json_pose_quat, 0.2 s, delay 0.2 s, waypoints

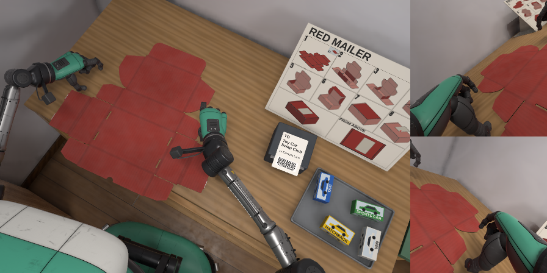R 550 -71 58, 30 22 -93, 90 27 35, 50, tips 16 0 123, 15 87 122, 6 43 75, -10 40 66, -21 39 59. L 584 310 56, 26 -27 -93, -83 43 -35, 48, tips 15 -1 121, 15 -84 119, 6 -44 75, -10 -40 66, -21 -39 60. Base. Camera 190 -183 960, 33 9 -94, 32 -95 2
{"right": {"position": [0.550, -0.071, 0.058], "rotation": [0.057, 0.575, 0.796, 0.180], "gripper": 0.050, "thumb": [0.016, 0.000, 0.123], "index": [0.015, 0.087, 0.122], "middle": [0.006, 0.043, 0.075], "ring": [-0.010, 0.040, 0.066], "little": [-0.021, 0.039, 0.059]}, "left": {"position": [0.584, 0.310, 0.056], "rotation": [0.043, -0.503, 0.844, -0.184], "gripper": 0.048, "thumb": [0.015, -0.001, 0.121], "index": [0.015, -0.084, 0.119], "middle": [0.006, -0.044, 0.075], "ring": [-0.010, -0.040, 0.066], "little": [-0.021, -0.039, 0.060]}, "base": [0.000, 0.000, 0.000]}

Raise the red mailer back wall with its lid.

{"right": {"position": [0.517, -0.089, 0.051], "rotation": [0.042, 0.449, 0.880, 0.150], "gripper": 0.024, "thumb": [0.016, 0.019, 0.107], "index": [0.016, 0.073, 0.108]}, "left": {"position": [0.553, 0.333, 0.048], "rotation": [0.030, -0.370, 0.916, -0.154], "gripper": 0.024, "thumb": [0.016, -0.020, 0.107], "index": [0.016, -0.074, 0.108]}}
